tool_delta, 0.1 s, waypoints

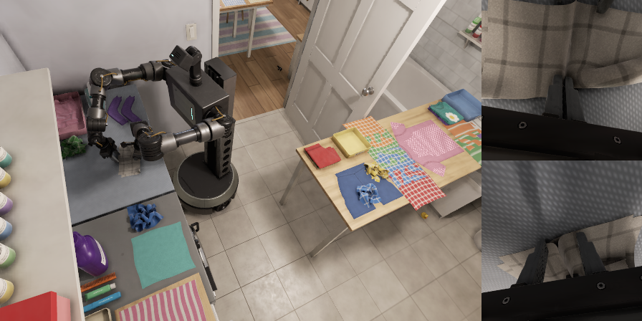R -599 1373 907, 26 97 2, -8 0 100, 40. L -492 1381 915, -35 94 -3, -8 0 100, 2. Base. Camera 2238, 8 83 56, 100 -9 0

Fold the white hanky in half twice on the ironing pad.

R499500501501500501500 L500500496500524500501 B500500500
